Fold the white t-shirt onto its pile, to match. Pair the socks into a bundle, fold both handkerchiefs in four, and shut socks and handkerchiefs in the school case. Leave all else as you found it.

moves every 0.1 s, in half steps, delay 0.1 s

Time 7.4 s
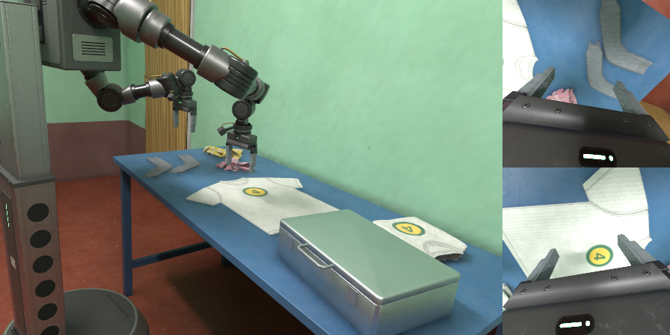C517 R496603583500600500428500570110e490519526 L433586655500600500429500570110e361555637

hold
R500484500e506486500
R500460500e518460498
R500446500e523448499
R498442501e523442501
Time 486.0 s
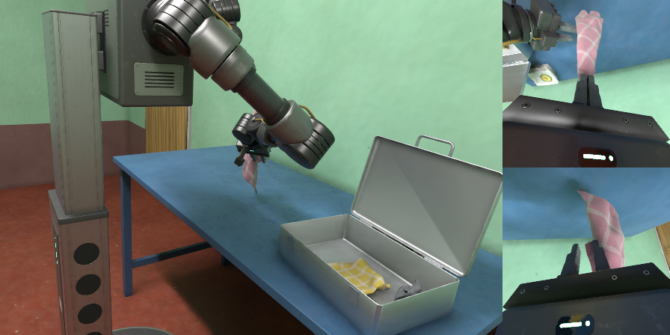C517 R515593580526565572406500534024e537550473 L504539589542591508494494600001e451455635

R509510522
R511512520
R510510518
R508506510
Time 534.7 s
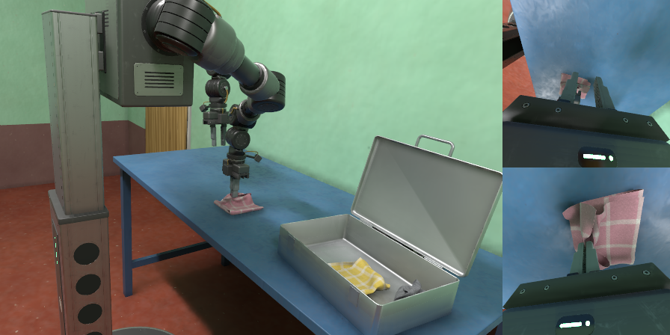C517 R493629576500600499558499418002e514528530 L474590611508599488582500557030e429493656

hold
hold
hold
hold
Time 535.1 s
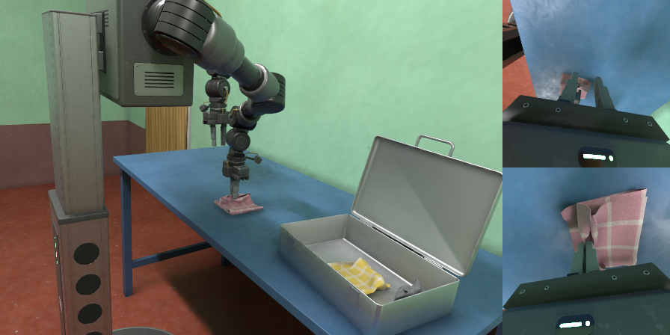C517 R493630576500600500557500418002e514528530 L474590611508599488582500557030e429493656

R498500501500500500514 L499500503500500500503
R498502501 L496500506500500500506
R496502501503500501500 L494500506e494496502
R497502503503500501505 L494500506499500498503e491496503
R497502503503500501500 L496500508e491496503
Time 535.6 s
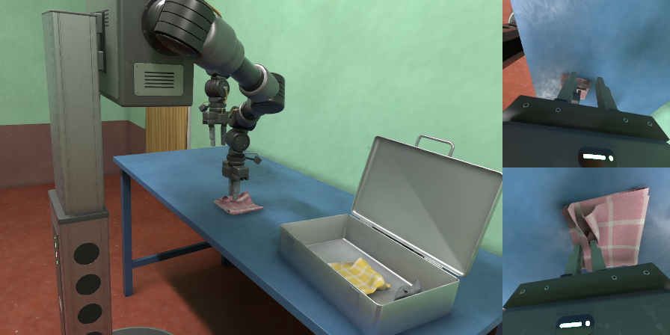C517 R492630577500600501557501418020e514528529 L473590612508599488582500557039e427492656

R497502503 L496500508
R496500508503500501500 L496498506
R493500511503500503500 L496500506497500499505
R490500514505500503500 L496500506
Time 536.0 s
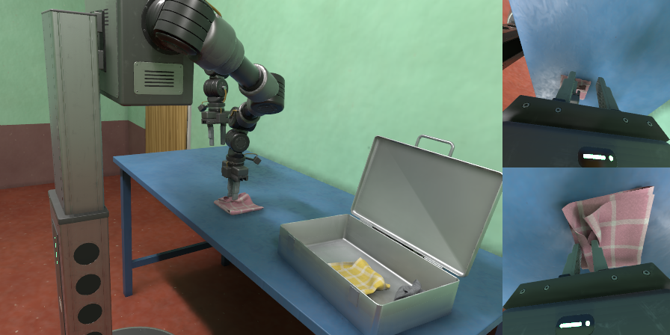C517 R492631578498600502558503418020e513529529 L472590614509599488582500557044e425492657

R488502515505500503500 L494500506500500500503
R487502517506500504500 L494500508500500500500
R485500520508500504500 L496500508499500498503
R484500522508500504500 L496500506
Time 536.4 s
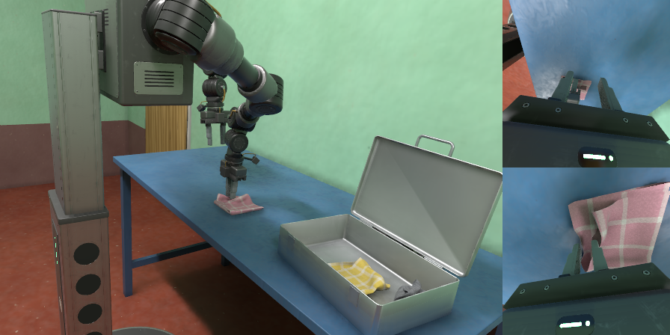C517 R489631581496600505557507418020e513529530 L471590615509599487582500557047e423492658

R484500522506500504500 L494500506497500499503
R485500520506500504500 L494500506
R487500519506500504505 L496498508500500500503
R489500516506500504500 L497498505500500500500
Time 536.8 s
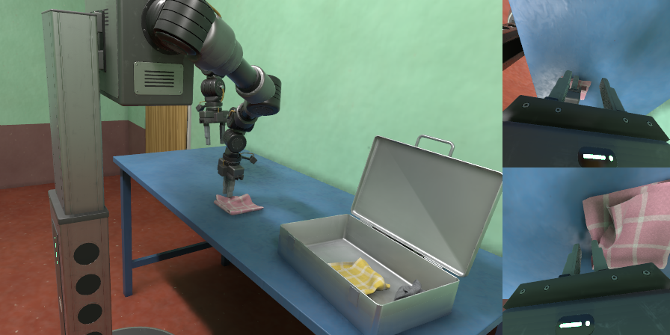C517 R486631586493599510557512419020e511530530 L470591617510598485582500557053e420492658

R492500513505500503500 L496500506
R493492511 L496500506499500498500
R494484508503500501500 L496500508499500498505
R496474506503500503500 L494500508
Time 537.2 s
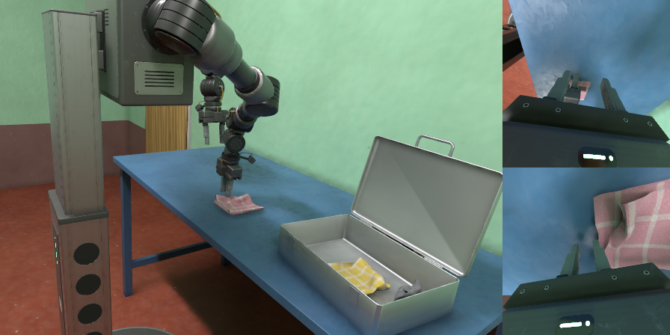C517 R484630589491599513557516419025e510530531 L469590618511598485582500557061e417492659

R499468503 L494500506497500499503
R501464497500500500500 L496500506
R506462494499500498505 L496500506500500500503
R513458487497500499500 L496498506500500500500
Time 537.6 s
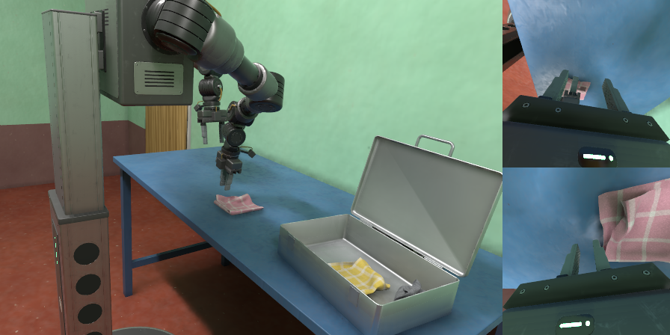C517 R484624589490598514557517419025e513527530 L468591620511598484582500557064e415493660

R517454482496500499500 L496498506499500498503
R523450475495500497500 L496500506
R523452474494500496500 L496500506
R515468482
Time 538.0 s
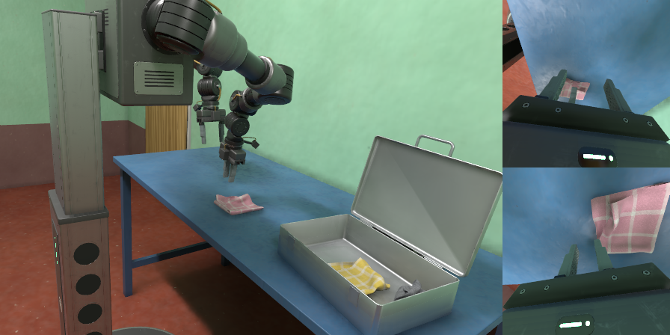C517 R487614586492599512557515419030e520521529 L467590621512598484582499557070e413493660

hold
L500500500498500501500
hold
R500500500 L498500501500500500500
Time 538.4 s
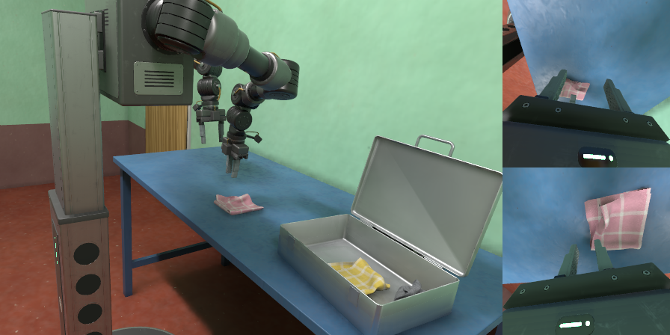C517 R489610584493599511557513419030e522518528 L467590622512598483582500557070e413493660

R503500495500500500504
R513504477497500499500
R525508456
R531512448
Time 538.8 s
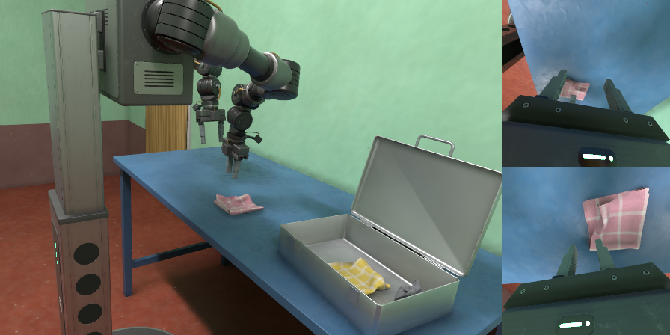C517 R490611582493599510557512419034e523518527 L467590622512598483582500557070e412493660

R531516448497500499500
R529516453
R525516456497498499500 L500500500
R521518461
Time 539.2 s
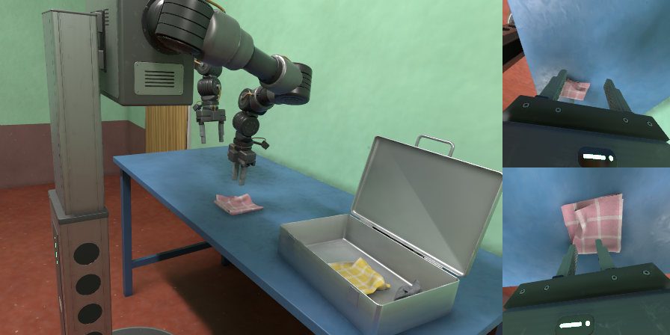C517 R497614571494599509557510419034e531520519 L467590622512598483582500557070e412493660

R518518467497500499500e517504480
R518518471e513504483
R515518476e511510482
R510520480e507514483
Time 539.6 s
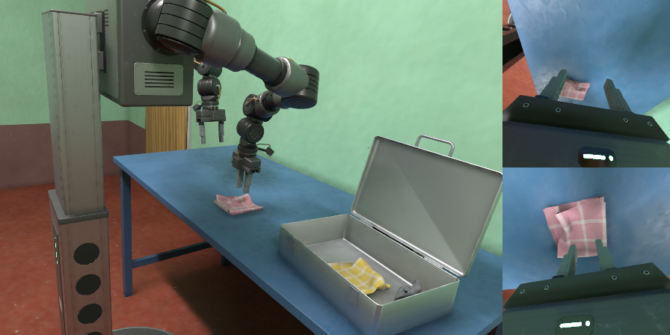C517 R501618564495600507558509419034e535521514 L467590622512598483582500557070e412493660

R507522483e504510488
R508524485
R508526487498502501500
R506526487
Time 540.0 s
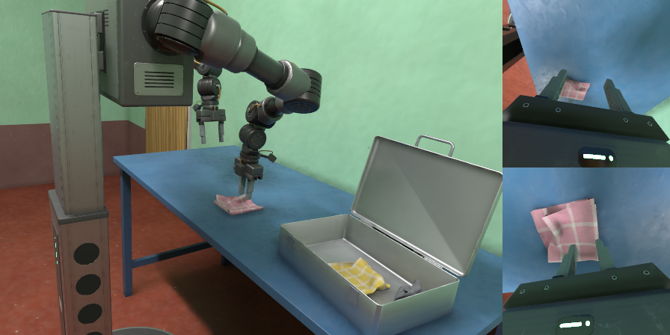C517 R503623559495600507557509419034e536524510 L467590622512598483582500557070e412493660

R503528491
R502528493499502498500
R503528495
R501518497
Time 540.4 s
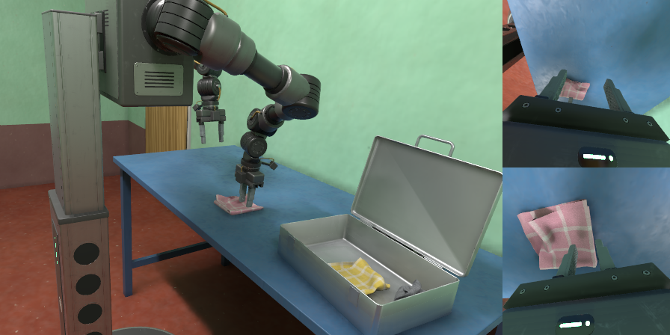C517 R504628558495600506556508418034e535527509 L467590622512598483582500557070e412493660

hold
hold
hold
R499504498
R499510498
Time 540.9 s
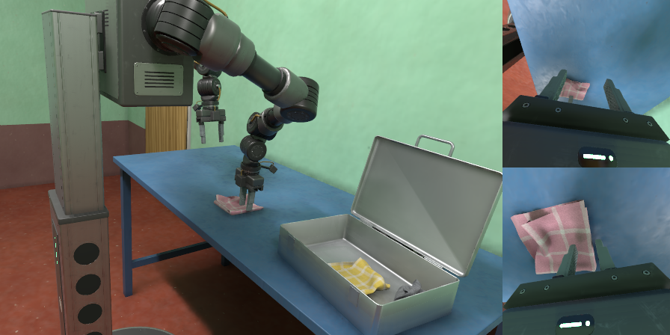C517 R504631557496600506556507418034e534529509 L467590622512598483582500557070e412493660

R499512498
R497512499503500501500
hold
hold
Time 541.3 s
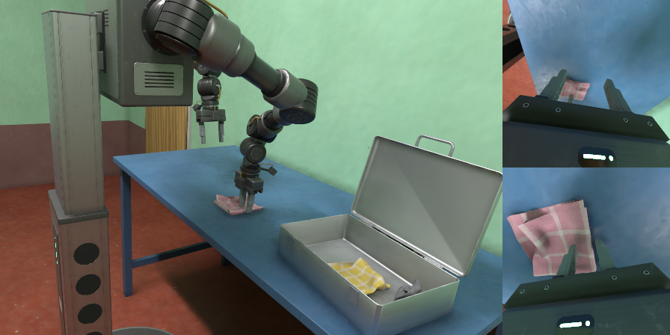C517 R504633557495600507556508418034e534530508 L467590622512598483582500557070e412493660

hold
R500500500
R500502500
R500504500
R500504500
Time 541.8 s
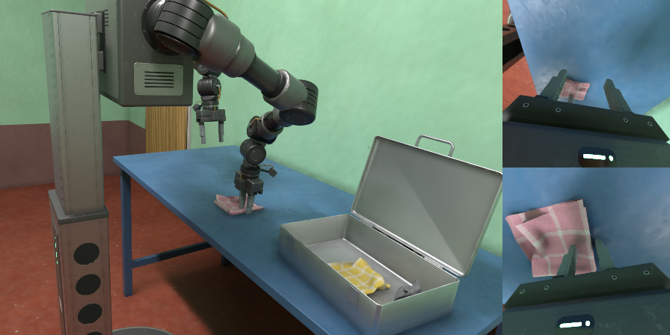C517 R504634557495600507556509418034e534531508 L467590622512598483582500557070e412493660

R500504500500500500497
R499504503
R497504503500500500496
hold
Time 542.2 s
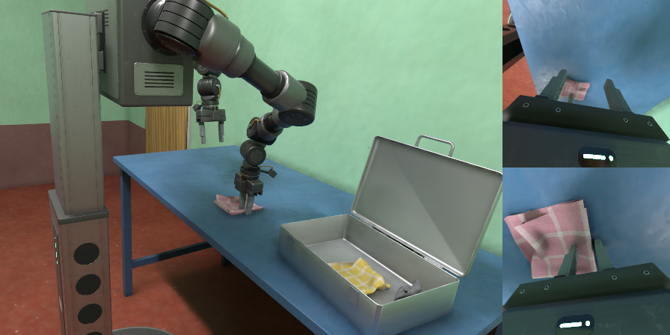C517 R504634558495600507556509418027e533531508 L467590622512598483582500557070e412493660

R498502501500500500496
R499504503
R499504503500500500496
R499504503
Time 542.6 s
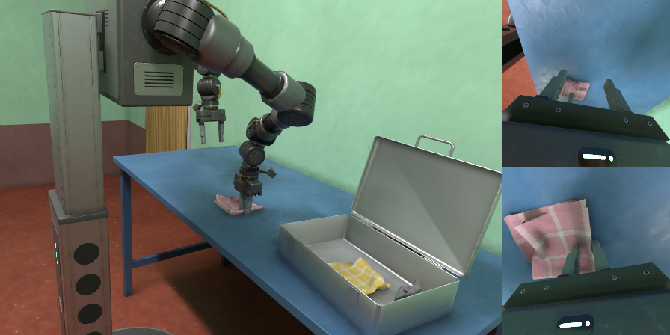C517 R503635558495600507556509418019e533532509 L467590622512598483582500557070e412493660

R497504503500500500496
R497504503
R497504503500500500495
R497502505
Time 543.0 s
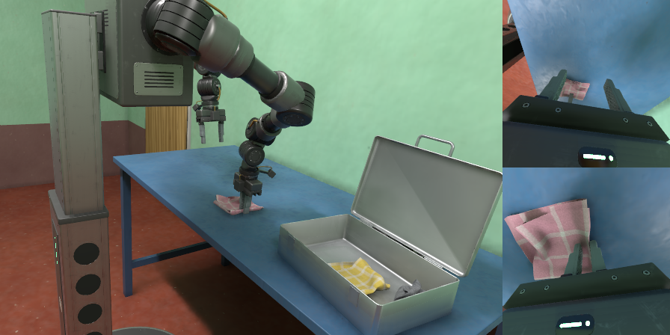C517 R503635558495600507556508418013e532532509 L467590622512598483582500557070e412493660

R497502503500500500496
R497504503
R497504503500500500496
hold
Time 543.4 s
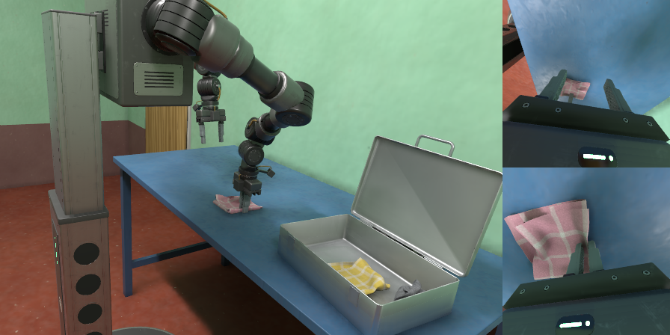C517 R503635559495600507556508418008e532532510 L467590622512598483582500557070e412493660

R497504503
R497504503
hold
R498504501
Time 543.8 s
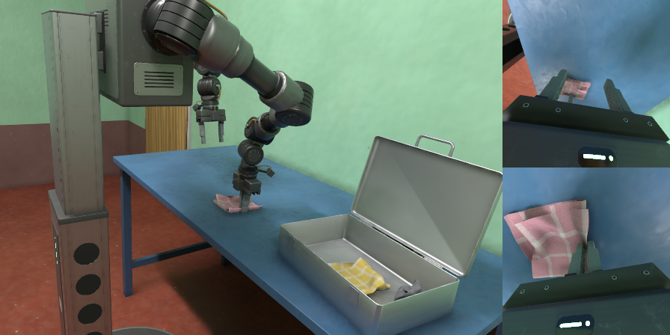C517 R502635560495600507556508418007e531532510 L467590622512598483582500557070e412493660

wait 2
R498494501
R498482501
R500476500
R502472499
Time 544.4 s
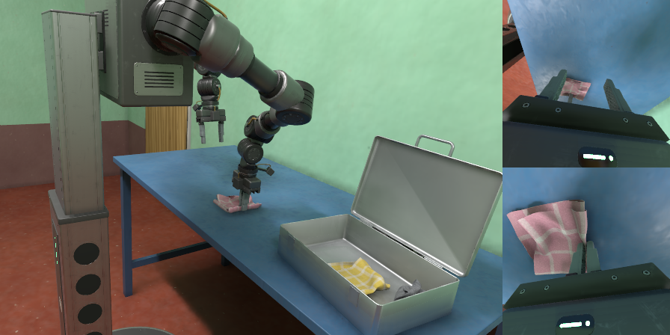C517 R502633560495600507556508418005e532531511 L467590622512598483582500557070e412493660

R502468499
R500466500
R501464497
R503460497
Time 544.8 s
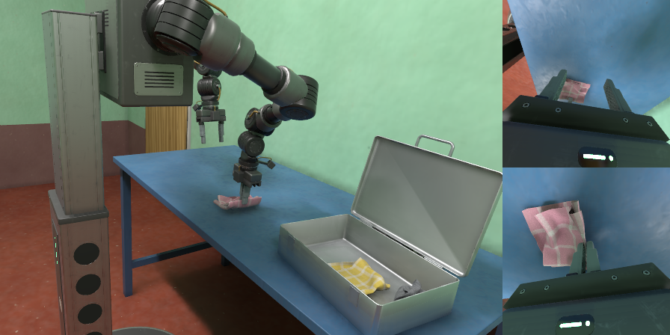C517 R502627560495600507556508418004e534527510 L467590622512598483582500557070e412493660

R505456496501502502500
R507452496
R508450491
R510448491
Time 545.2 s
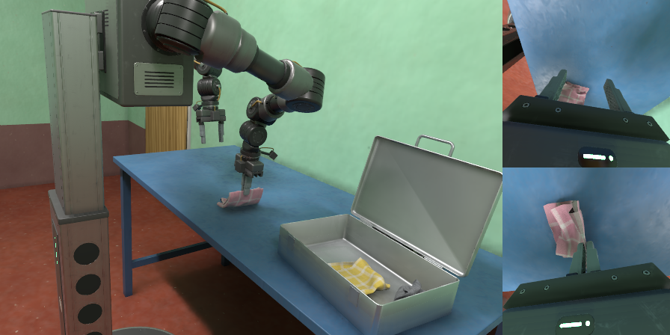C517 R503616559495600508555509417004e539520508 L467590622512598483582500557070e412493660

R511450488501500502500
R513450487
R513454487500502500500
R513458487500502500500
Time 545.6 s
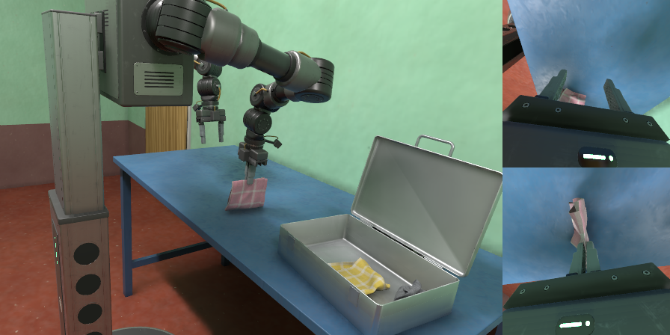C517 R505606557494599508555510417004e543515506 L467590622512598483582500557070e412493660

R516462484
R515464482e518466484
R518464479500502500500
R522466476
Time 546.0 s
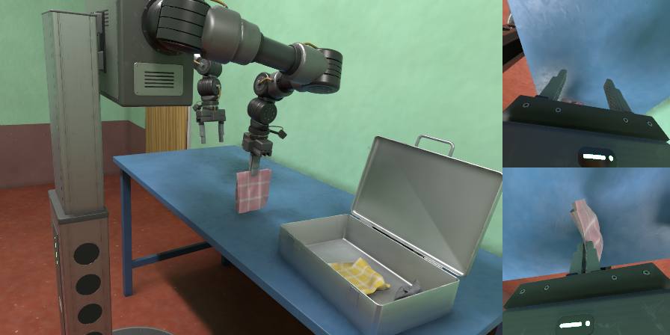C517 R509597553494599508554510417004e548506501 L467590622512598483582500557070e412493660

R525466473498502501500
R526466470499502503500
R529468467
R532470464500502500500e520462460
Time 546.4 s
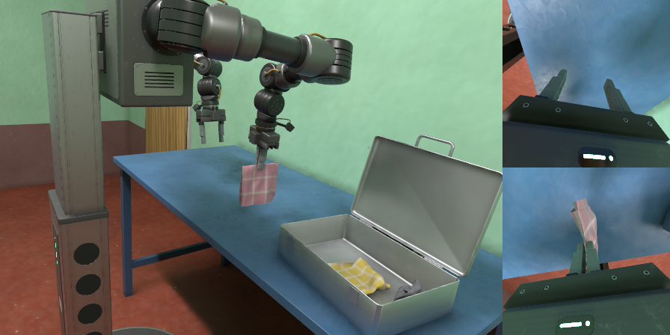C517 R513590548494599508553510416004e551502496 L467590622512598483582500557070e412493660

R536470463e518448465
R536470461500504500500e519458454
R537472458e518470446
R540474455498502501500
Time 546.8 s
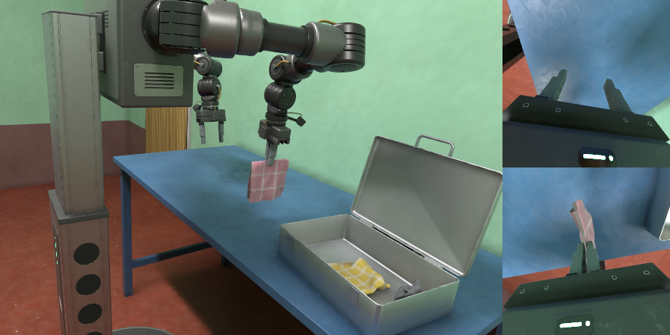C517 R521584540494599509551510415004e555493486 L467590622512598483582500557070e412493660

R543476452498502501500
R545476451500504500500
R546478449
R543480450500502500500
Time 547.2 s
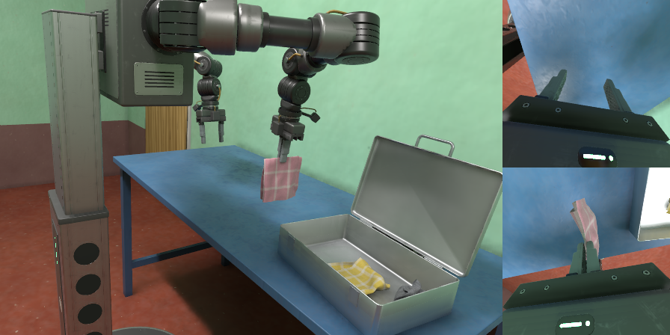C517 R531578529494599508549510413004e559488469 L467590622512598483582500557070e412493660

R525488468
R509496489
R500500500498500501500
hold
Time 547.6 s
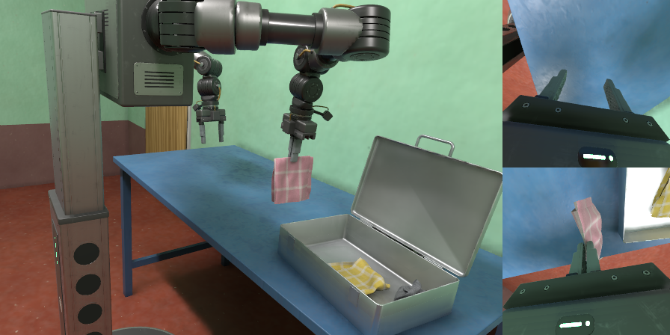C517 R536576523494599509549510413004e559487464 L467590621512598483582500557070e412493660

hold
hold
hold
hold
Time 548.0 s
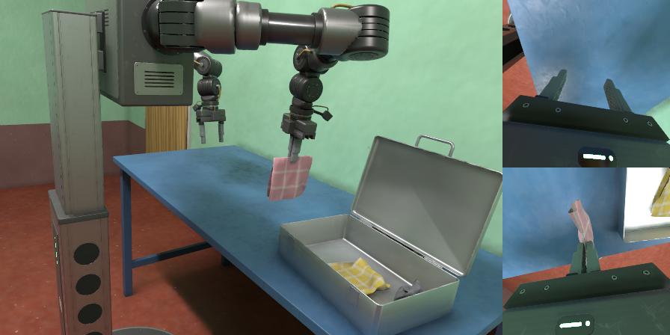C517 R536576523494600508549510413004e559487464 L467590622512598483582500557070e412493660

hold
hold
hold
hold
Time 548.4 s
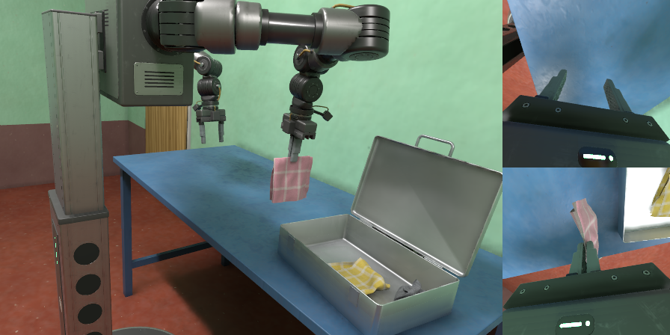C517 R536576523494600508548510413004e559487464 L467590622512598483582500557070e412493660

hold
hold
hold
hold
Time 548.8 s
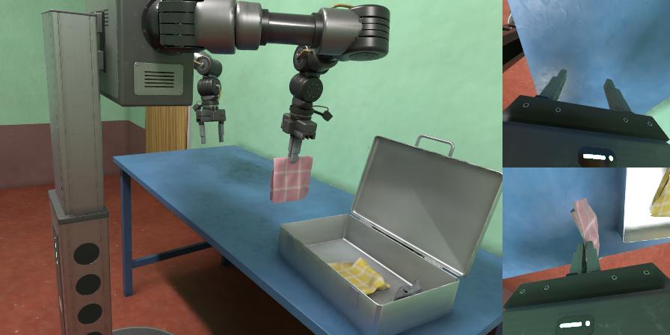C517 R536576523494599508548510413004e559487464 L467590622512598483582500557070e412493660

hold
hold
hold
hold
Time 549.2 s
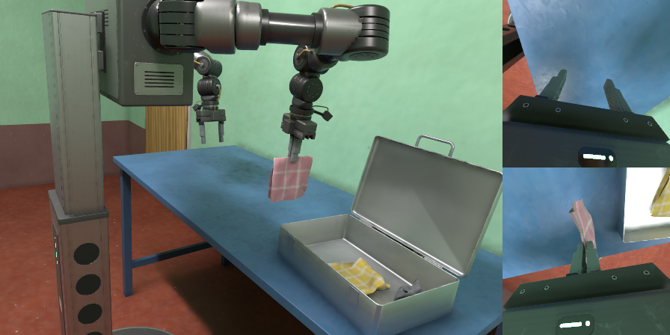C517 R536576523494599508548510413004e559487464 L467590622512598483582500557070e412493660

hold
hold
hold
hold
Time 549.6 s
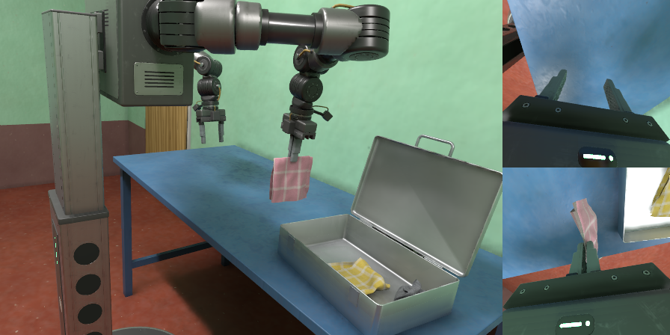C517 R536576523494599508548510413004e559487464 L467590622512598483582500557070e412493660

hold
hold
hold
hold
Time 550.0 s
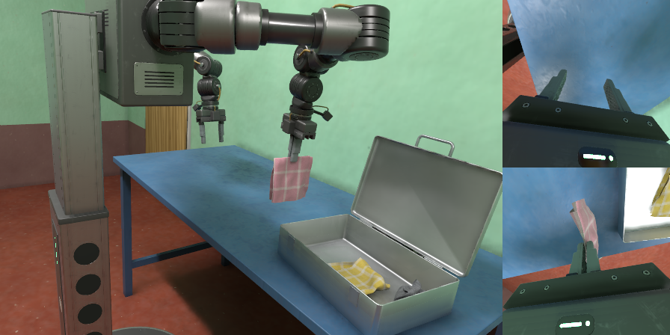C517 R536576523494599508548510413004e559487464 L467590622512598483582500557070e412493660

hold
hold
hold
hold
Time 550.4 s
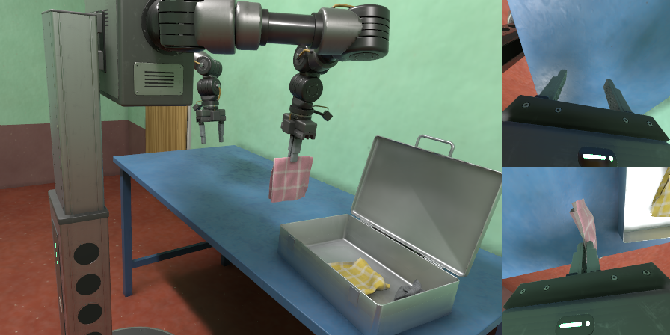C517 R536576523494599508548510413004e559487464 L467590622512598483582500557070e412493660

hold
hold
hold
hold
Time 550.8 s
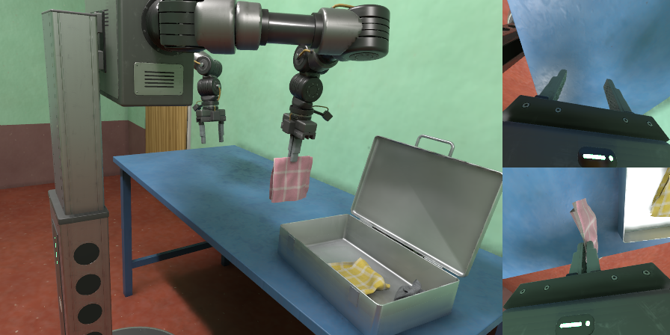C517 R536576523494599508548510413004e559487464 L467590622512598483582500557070e412493660

hold
hold
hold
hold
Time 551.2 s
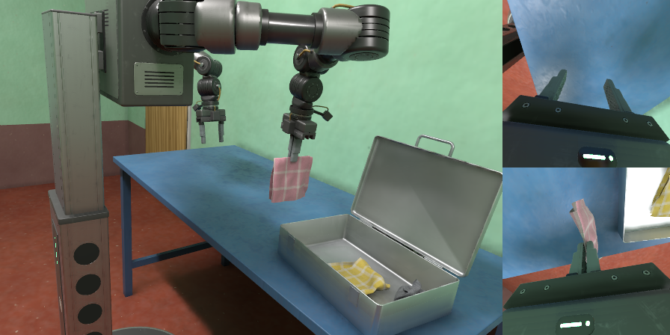C517 R536576523494599508548510413004e559487464 L467590622512598483582500557070e412493660

hold
hold
hold
hold
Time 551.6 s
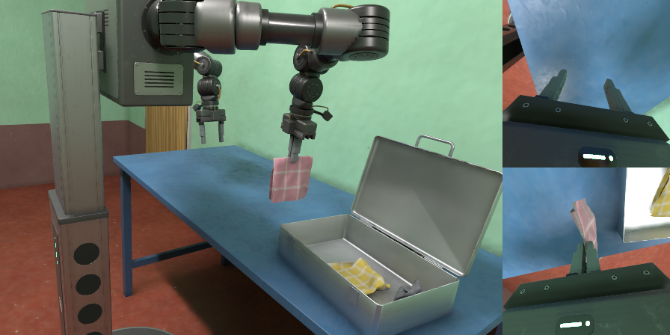C517 R536576523494599508548510413004e559487464 L467590622512598483582500557070e412493660

hold
hold
hold
R527500472501502497500
R553500443
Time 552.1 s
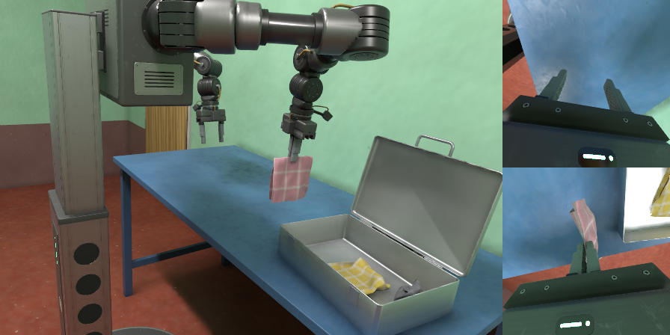C517 R536576523494599508549510413004e559487464 L467590622512598483582500557070e412493660

R561500429501502497500
R559502430501502497500e495492422
R555502436501502496500
R551502443501502496500
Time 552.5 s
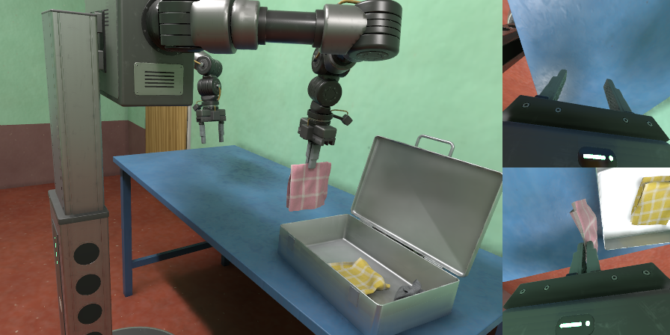C517 R549576508496600509547510412004e559486448 L467590621512598483582500557070e412493660

R547502451
R543504452501502497500
R536504456
R530504463
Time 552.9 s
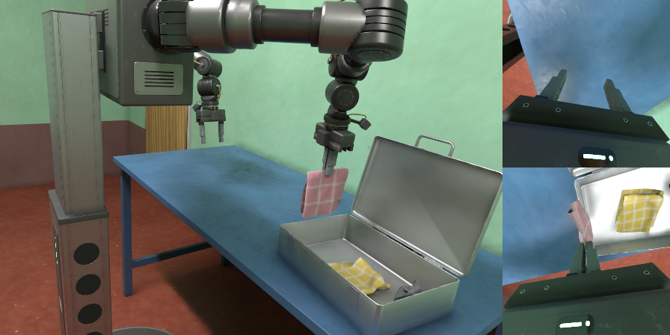C517 R559577497498599510546510412004e556486433 L467590622512598483582500557070e412493660

R521504474499500498500
R515506482
R510510491
R504514494
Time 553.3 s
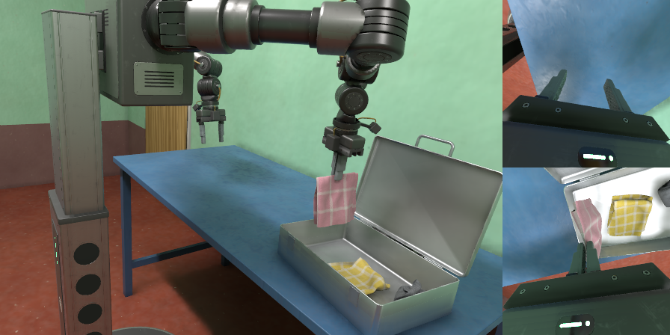C517 R563578493499600510546509412004e555487430 L467590622512598483582500557070e412493660

R503522495502500499500
R503528495
R503534495
R501538497501500502500
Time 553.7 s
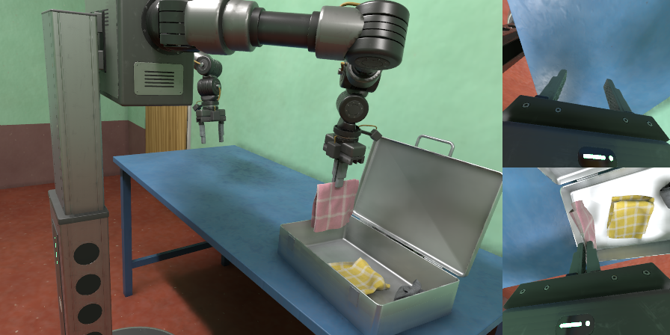C517 R564583492499599511546510412004e555490429 L467590622512598483582500557070e412493660

R499540498
R501542497503500501500e502516506
R501542497e499518503
R501542496e499524503
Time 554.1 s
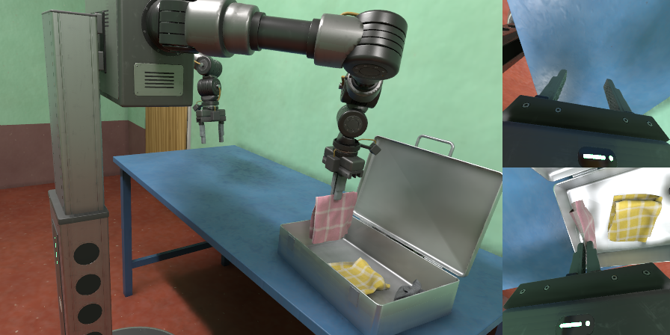C517 R564592491498599511546511412004e555494430 L467591622512598483582500557070e412493660

R501540496503500501500e498524501
R502538493503500501500e499520498
R504530494504500501500e496518495
R504530492e496518493
